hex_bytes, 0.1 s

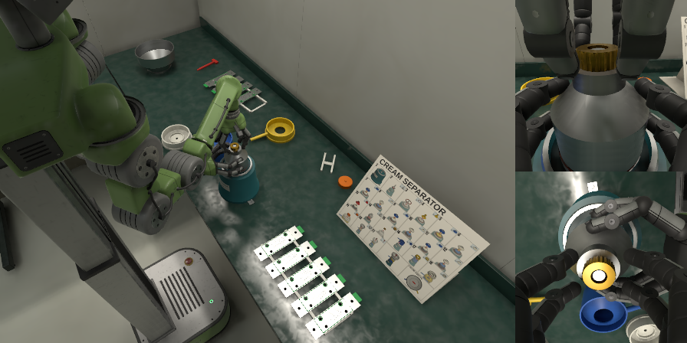R -107 883 863, -1 100 -1, -91 -1 -41, 42, tips 19 -29 147, 18 29 146, -18 29 146, -18 -29 146. L -107 940 861, 89 10 44, 44 1 -90, 61, tips 19 39 146, 18 -38 146, -18 -49 146, -18 48 146. Base. Camera 1919, -2 77 64, 100 2 0

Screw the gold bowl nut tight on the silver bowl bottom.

7F27EA80A7F6816802ABF8008008008008008008008008008008008008008008008008008008C3800800800800800800800800800800800800800800800
